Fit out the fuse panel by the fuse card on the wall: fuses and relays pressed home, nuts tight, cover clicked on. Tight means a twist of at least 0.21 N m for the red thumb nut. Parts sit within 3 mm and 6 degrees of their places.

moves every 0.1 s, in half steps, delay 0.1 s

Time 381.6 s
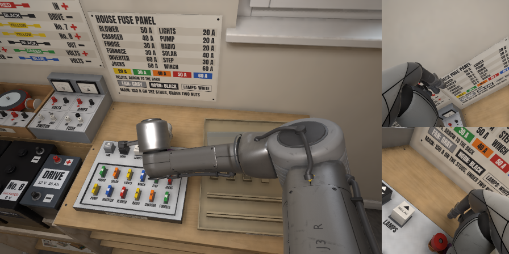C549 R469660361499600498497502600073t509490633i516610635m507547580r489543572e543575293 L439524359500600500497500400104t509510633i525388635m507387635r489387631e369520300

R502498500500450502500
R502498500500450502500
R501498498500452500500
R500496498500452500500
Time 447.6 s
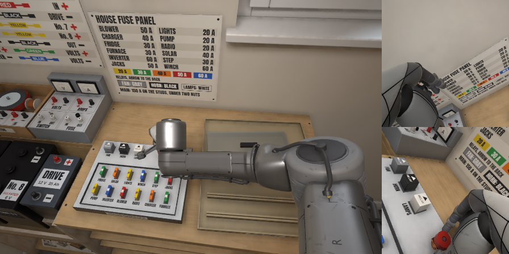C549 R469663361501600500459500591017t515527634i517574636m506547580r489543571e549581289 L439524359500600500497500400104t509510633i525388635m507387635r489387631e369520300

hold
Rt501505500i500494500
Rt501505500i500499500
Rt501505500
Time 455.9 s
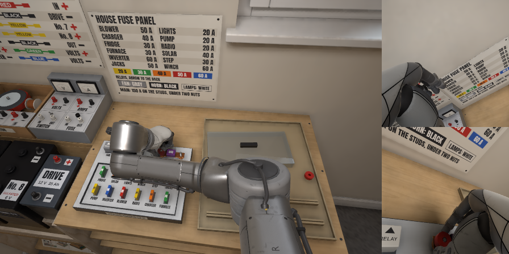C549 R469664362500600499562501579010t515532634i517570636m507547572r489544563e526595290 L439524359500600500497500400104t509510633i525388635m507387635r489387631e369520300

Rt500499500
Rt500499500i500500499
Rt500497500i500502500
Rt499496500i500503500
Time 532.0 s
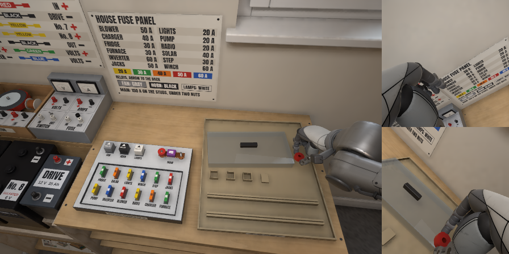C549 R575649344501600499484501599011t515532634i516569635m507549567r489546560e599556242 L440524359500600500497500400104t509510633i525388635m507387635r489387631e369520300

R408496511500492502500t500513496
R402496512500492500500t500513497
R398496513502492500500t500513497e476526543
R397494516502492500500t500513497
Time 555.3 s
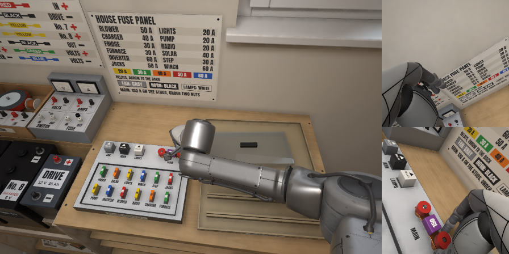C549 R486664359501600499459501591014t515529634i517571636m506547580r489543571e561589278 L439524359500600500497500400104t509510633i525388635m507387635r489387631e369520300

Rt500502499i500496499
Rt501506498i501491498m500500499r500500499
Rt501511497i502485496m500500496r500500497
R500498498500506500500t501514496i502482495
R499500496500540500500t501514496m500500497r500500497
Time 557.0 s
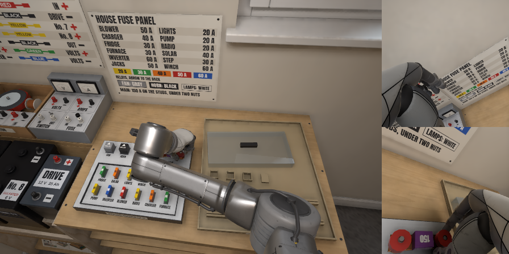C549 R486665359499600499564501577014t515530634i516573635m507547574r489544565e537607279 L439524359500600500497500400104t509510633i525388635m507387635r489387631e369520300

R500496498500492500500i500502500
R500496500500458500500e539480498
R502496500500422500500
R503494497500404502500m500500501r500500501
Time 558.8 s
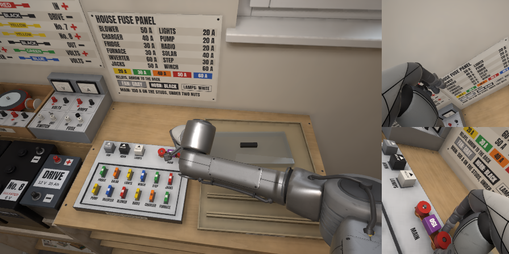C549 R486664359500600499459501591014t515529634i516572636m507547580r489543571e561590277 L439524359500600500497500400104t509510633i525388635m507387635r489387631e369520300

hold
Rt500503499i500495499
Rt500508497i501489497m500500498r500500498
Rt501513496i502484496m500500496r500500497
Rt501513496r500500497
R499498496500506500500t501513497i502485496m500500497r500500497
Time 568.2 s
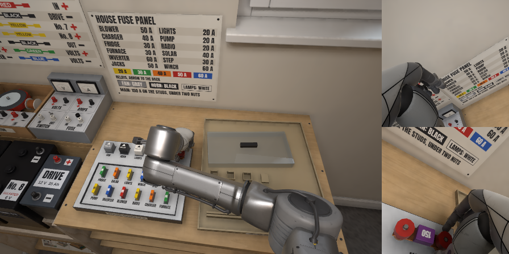C549 R486664359500600499531501595019t515526634i516576635m506547579r489543571e545605278 L439524359500600500497500400104t509510633i525388635m507387635r489387631e369520300

R501496498499398502500i500499500
R500494498499404504500e551434508
R502492500501440504500t500502500
R502494500501478504500t501505500i500496500
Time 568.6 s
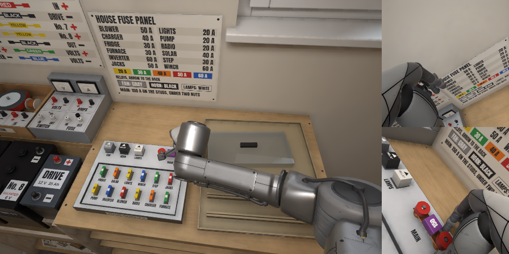C549 R486664359502600499463502593018t515526634i516575635m507546580r489543571e559592277 L439524359500600500497500400104t509510633i525388635m507387635r489387631e369520300

R501496498500496502500t501505500
Rt501505500i500496500
R500498498t501504500i500496500
Rt500501499i500498499
Rt501506498i501493498m500501499r500500498
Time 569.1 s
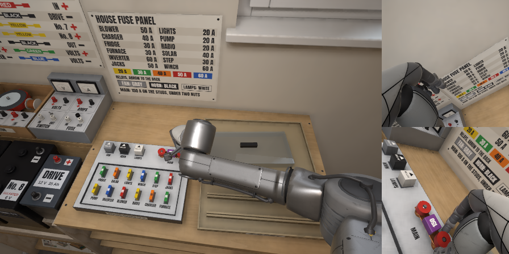C549 R486664359500600499459501591012t515531634i517572635m507547580r489543571e561590277 L439524359500600500497500400104t509510633i525388635m507387635r489387631e369520300

Rt501512497i502488497m500500497r500500497
R497498497500506500500t501514496i502487496m500500496r500500497
R497498497500540500500t501514497i501488497r500500497
R497500497500578500500t501514496i501487496m500500497r500500497e458556496
R497500497500598500500t501514496i501488497m500500497r500500497
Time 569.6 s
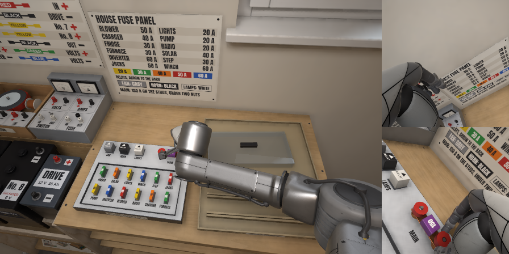C549 R486664359500600499477501597010t516532634i517570635m507547576r489544567e560593277 L439524359500600500497500400104t509510633i525388635m507387635r489387631e369520300

R498502499500602498500t501513496m500500497r500501497
R498502499500602498500t501513496m500500497r500501497e403548516
R499502496501596498500t500510498i501490498r500500498
R499502496501562496500t500504499i500497499m500500501r500499501
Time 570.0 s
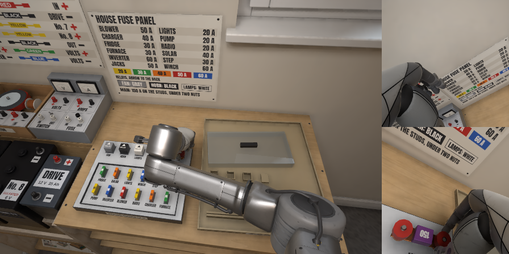C549 R486664359498600499548502588010t516532634i516570635m507547572r489544564e546604278 L439524359500600500497500400104t509510633i525388635m507387635r489387631e369520300

R499502496499524496500t500500501i500501500r500499502
Rt500499500
Rt500499500i500501500
Rt500499499
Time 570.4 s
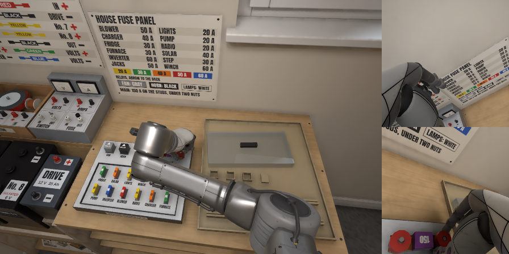C549 R486664359499600499563501577012t515531634i516572635m507547573r489543565e537607279 L439524359500600500497500400104t509510633i525388635m507387635r489387631e369520300

Rt500498500i500502500
Rt500498500
R500496498500494500500
R500496498500460500500t500498500m500500502r500500502e539482498
R501496498500422500500t500498500m500499503r500500504
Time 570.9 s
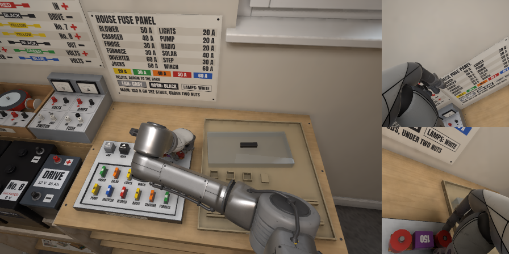C549 R486664359499600499562501578015t515529634i516574635m507547573r489543565e538607279 L439524359500600500497500400104t509510633i525388635m507387635r489387631e369520300

R503496497500402502500m500499504r500500505e588456488
R503496497500398502500m500499503
R503494497500398502500t500499500m500500502r500500502
R501494498501404504500m500501502e551434508
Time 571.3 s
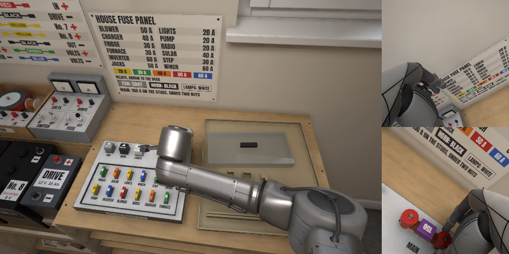C549 R486664359501600498503502600016t515528634i516575635m507546577r489543570e554599277 L439524359500600500497500400104t509510633i525388635m507387635r489387631e369520300

R502494500501440504500r500500501
R502494500501478504500m500501502
hold
hold
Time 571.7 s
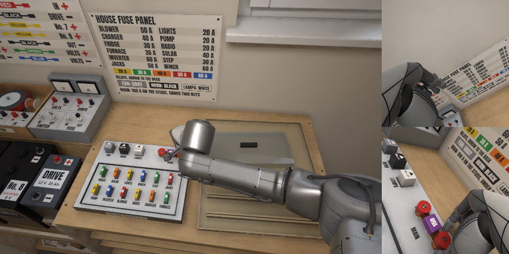C549 R486664359501600499459501591017t515527634i516575635m507547579r489543571e561590277 L439524359500600500497500400104t509510633i525388635m507387635r489387631e369520300

R497498497500500500500
Rt500501500i500499500
Rt501504500i500496500
hold
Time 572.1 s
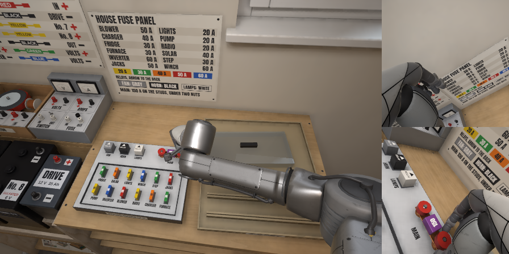C549 R486664358500600499459501591017t515527634i516575635m507547580r489543571e561590277 L439524359500600500497500400104t509510633i525388635m507387635r489387631e369520300

Rt501504500i500496500
R500498498t501503500i500495500
Rt501503500i499500500
R500498498500506500500t500499500i500498499
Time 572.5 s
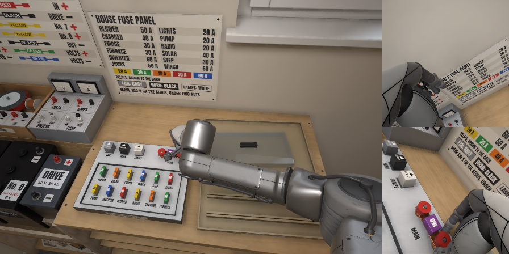C549 R486664359500600499459501591011t515531634i516571636m507547580r489543571e561590277 L439524359500600500497500400104t509510633i525388635m507387635r489387631e369520300

R500500498500540500500t500506499i501492498m500500499r500500499
R500500498500578500500t501512497i502485496m500500496r500500497e458558496
R499502496500598498500t501517495i502483495
R497502497500602498500t501516495m500500496r500500497
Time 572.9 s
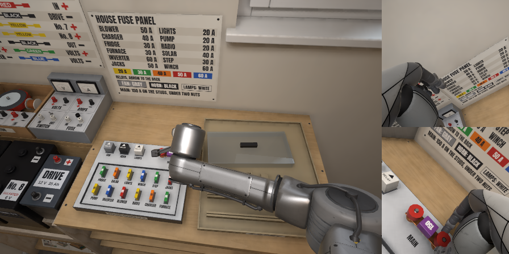C549 R486664359499600499495501600010t516532634i516570635m507547577r489543569e558596276 L439524359500600500497500400104t509510633i525388635m507387635r489387631e369520300

R497502497500604498500t501516495i503483495m500500497r500500497e403546516
R499502496501596498500t501512497i502487497
R499502496501560496500t500504499i500496499m500500501r500500501
R499502496499524496500t500499500i499500500m500500502
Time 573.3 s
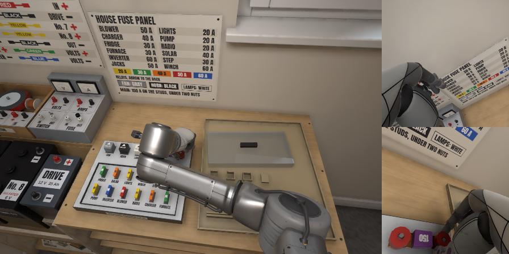C549 R486664360498600500560501580009t516533634i517570635m507547574r489543566e541606278 L439524359500600500497500400104t509510633i525388635m507387635r489387631e369520300

R499502496i500501500
Rt500499500
Rt500499500i500501500
Rt500497500i500502500
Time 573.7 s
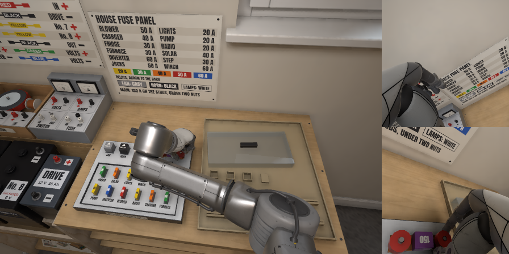C549 R486664359500600499564501577012t515531634i516572636m507547576r489543568e537607279 L439524359500600500497500400104t509510633i525388635m507387635r489387631e369520300

Ri500502499
Ri500502499
Ri500501500
R501498498500492500500t500499500m500500502r500500501
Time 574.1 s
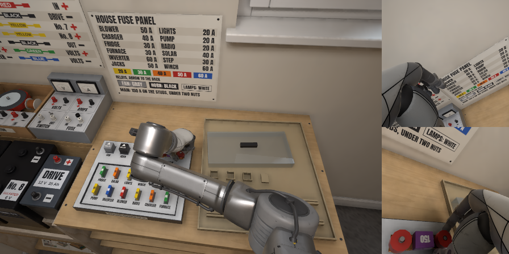C549 R486664359500600499564501577016t515529634i516574635m507547576r489543568e537607279 L439524359500600500497500400104t509510633i525388635m507387635r489387631e369520300

R501498498500458502500r500500502
R502496500500422502500t500498500m499500502r500500502e576468491
R502496500500402500500m499500502r500500502
R502494500500398502500m500500502
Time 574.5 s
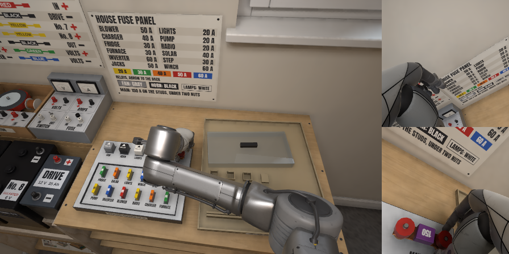C549 R486664359500600499530501595017t515527634i516575635m507547578r489543570e545605278 L439524359500600500497500400104t509510633i525388635m507387635r489387631e369520300

R501496496500398502500m500500502e570440499
R501492498501404504500
R502492500501440504500t500501500i500498500
Rt501504500i500495500
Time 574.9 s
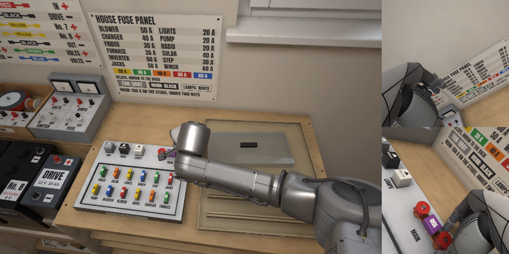C549 R486664359501600499462501593018t515527634i517575635m507547580r489543571e559592277 L439524359500600500497500400104t509510633i525388635m507387635r489387631e369520300

hold
Ri500495500
Rt500500501i500499500
Rt500504499i500493498m500500499
Rt501511497i502487496m500500497r500500497
Rt501516495i502482494m500500496
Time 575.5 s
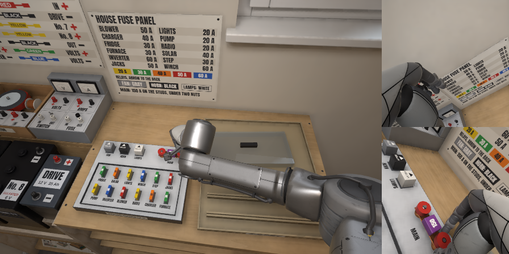C549 R486664359500600499459501591013t515530634i516571636m507547580r489543571e561590277 L439524359500600500497500400104t509510633i525388635m507387635r489387631e369520300

R499498496500506500500t501515496r500500497
R499498496500540500500t501515496m500500497r500500497
R499500496500578498500t501515496i503483495m500500497r500500497e455554495
R499500496500598498500t501515496m500500497r500500497
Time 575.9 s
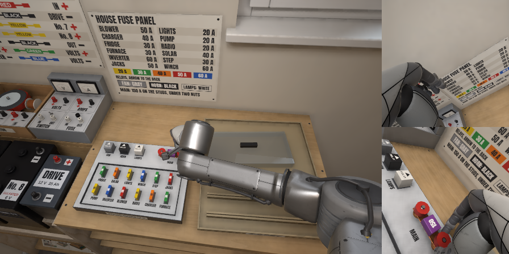C549 R486664359500600499470501595010t515531634i516569635m507547576r489543567e560593277 L439524359500600500497500400104t509510633i525388635m507387635r489387631e369520300

R499500496500602498500t501515496m500500497r500501497
R497502495500602498500t501515496m500500497r500501497e407548515
R497502495501596498500t500511497i501488497r500500498
R497502495501562498500t500504499i500496499m500500501r500499501
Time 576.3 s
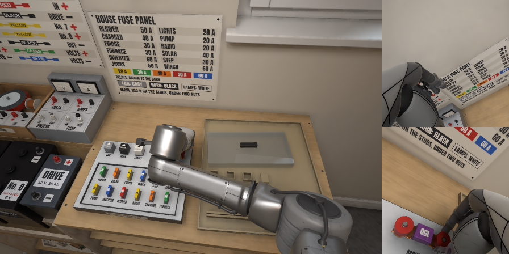C549 R486664360498600498540502592010t516532634i517569635m507547572r489544563e545605277 L439524359500600500497500400104t509510633i525388635m507387635r489387631e369520300

Rt500499500i500500499m500500502r500499502
Ri501500500
Rt500498500
Rt500498500i500499500
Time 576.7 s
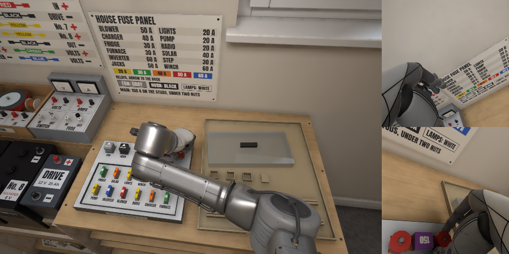C549 R486664359499600500563501577012t515531634i517572635m507547573r489543564e537608278 L439524359500600500497500400104t509510633i525388635m507387635r489387631e369520300

Rt500497500i500501500
Ri500501499
hold
hold
R501496498500494500500
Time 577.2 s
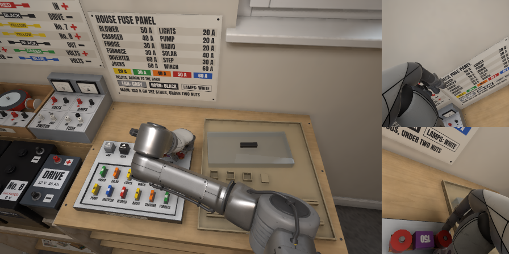C549 R486665359499600499563501577016t515528634i517574635m507547573r489543565e537608279 L439524359500600500497500400104t509510633i525388635m507387635r489387631e369520300

R500496498500460500500e539482498
R500496498500422500500i500499500
R501496498500402500500
R505496497500398500500m500500501r500500501e582446492
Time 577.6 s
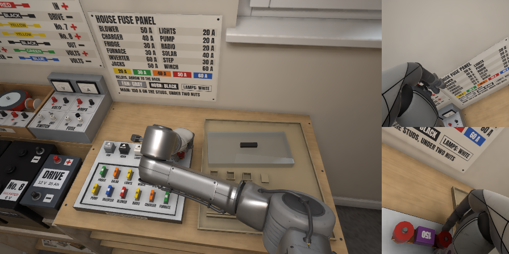C549 R485664359500600499539501592016t515528634i517574635m507547573r489543565e545605278 L439524359500600500497500400104t509510633i525388635m507387635r489387631e369520300

R503494497500398502500t500499500i500501500m500500504r500500504
R501494498499404504500i499501500m500500505r500500505
R502494500501440504500m500500502
R502494501501478504500m500500502
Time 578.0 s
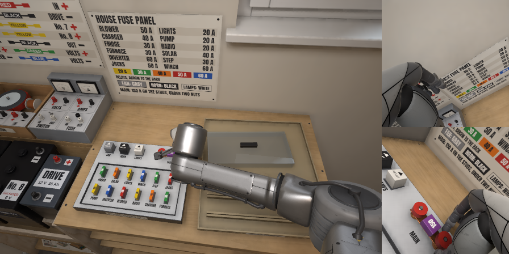C549 R486664358502600499468502595017t515528634i517574635m507547576r489543568e559593277 L439524359500600500497500400104t509510633i525388635m507387635r489387631e369520300

Rm500500502r500500501
Rm500500503r500500502
Rt501503501i500497501
hold
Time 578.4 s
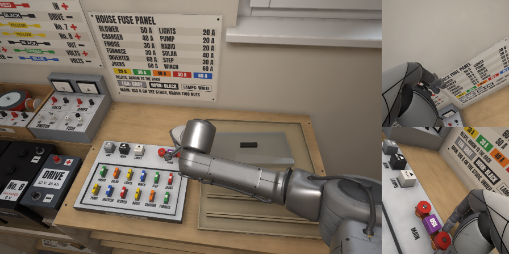C549 R486664359500600499459501591017t515527634i516574635m507547579r489543570e561591277 L439524359500600500497500400104t509510633i525388635m507387635r489387631e369520300

Rt501504500i500496500
Rt501505500i500494500
Rt501505500i500498500
Rt501505498i501493498r500500499
Rt501512497i502487496m500500497r500500497
R499498496500506500500t502517495i503482494
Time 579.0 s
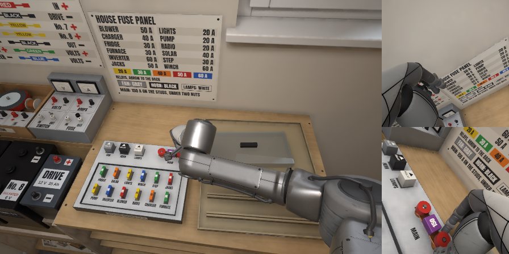C549 R486664359500600499459501591012t515531635i516571636m507547580r489543571e561591277 L439524359500600500497500400104t509510633i525388635m507387635r489387631e369520300

R497498497500540498500t501517495m500500496r500500497
R497500497500578498500t501517495i502482495m500500497r500500497e456554497
R497500497500598500500t501517495m500500497r500500497
R497500497502602500500t501516495m500500497r500500497
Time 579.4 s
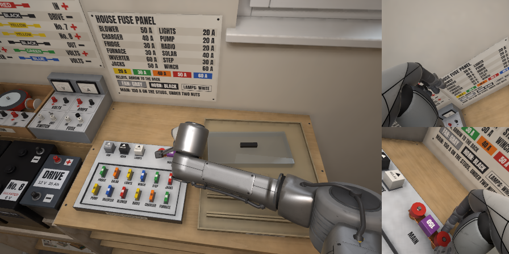C549 R486664359500600498486502599010t516532634i517570635m507547576r489543567e557596276 L440524359500600500497500400104t509510633i525388635m507387635r489387631e369520300

R498502499501602498500t501516495i503482494m500500497r500501497e403546516
R497502497499596496500t501512497i502486496r500500498
R497502497499562496500t500504499i500496499m500500501r500500501
Rt500501500i500501500m500500502
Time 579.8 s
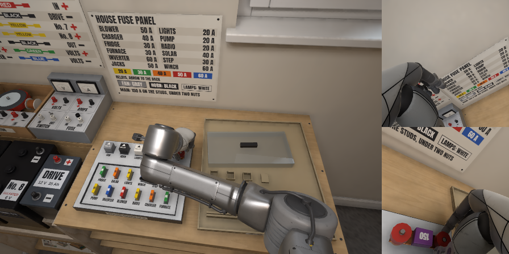C549 R486664360498600499555502583010t516532634i516570635m507547572r489544564e541606278 L439524359500600500497500400104t509510633i525388635m507387635r489387631e369520300

R499502496500504498500t500499500
Rt500499500i500501500
Rt500499500
Rt500497500i500502500
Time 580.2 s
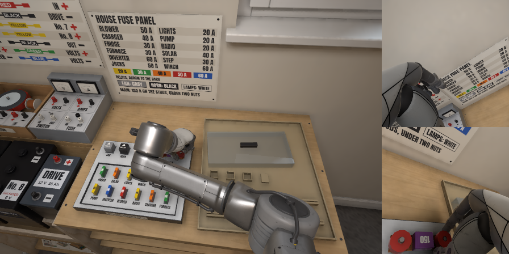C549 R486664359499600499563501577013t515531634i516572636m507547574r489544565e537608279 L439524359500600500497500400104t509510633i525388635m507387635r489387631e369520300

Rt500496500i500503500
Ri500503500
Rm500500502r500500502
R501496498500494500500i500500499r500500504
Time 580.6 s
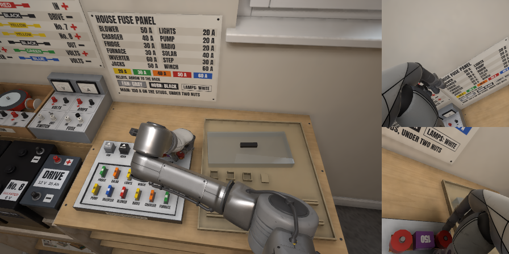C549 R486665359499600499563501577018t515527634i516575636m507547574r489544565e537608279 L439524359500600500497500400104t509510633i525388635m507387635r489387631e369520300

R500496498500460500500i500499500m499500502r500500504
R500498498500422500500i500499500m499500502r500500503e576468491
R503498497500402502500m500500502r500500502
R505496497500398502500m500500502
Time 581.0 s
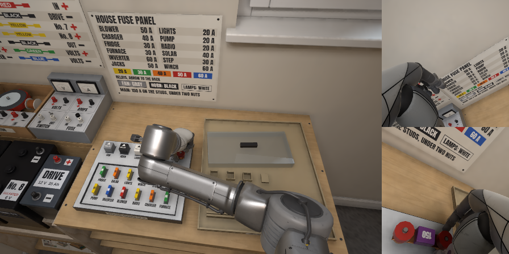C549 R485665359500600498539501592018t515527634i516576636m507547576r489543570e544605278 L439524359500600500497500400104t509510633i525388635m507387635r489387631e369520300

R503496497500398502500m500500502e570438499
R501494498501404504500m500500502
R500492500501440504500t500501500i500497500m500500502
R502494500501478504500t501505500i500494500
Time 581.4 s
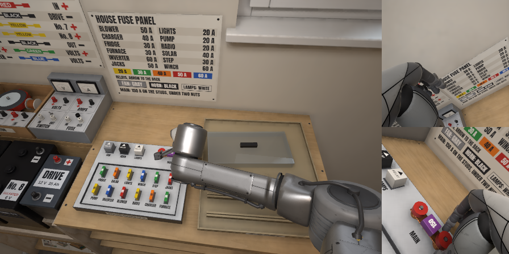C549 R486664358502600499468502595018t515527634i516575636m507546579r489543571e559593277 L439524359500600500497500400104t509510633i525388635m507387635r489387631e369520300

Ri500494500
R500496498i500494500
R500498498500500500500t501504500i500498499
R500498498t500502499i501495498
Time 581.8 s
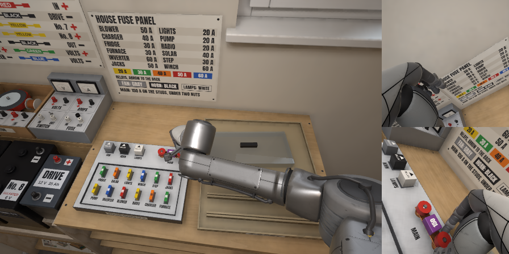C549 R486664359500600499459501591011t515531634i516571636m507547580r489543571e561590277 L439524359500600500497500400104t509510633i525388635m507387635r489387631e369520300

Rt501509498i502489497m500501498r500500498
Rt501514496i502482495m500500496r500500497
R497496497500506500500t501516495i502482494r500500497
R497498497500540500500t501516495m500500497r500500497
R499500496500578500500t501516495m500500497r500500497e455556495
R499500496500598500500t501516495i503483495m500500497r500500497
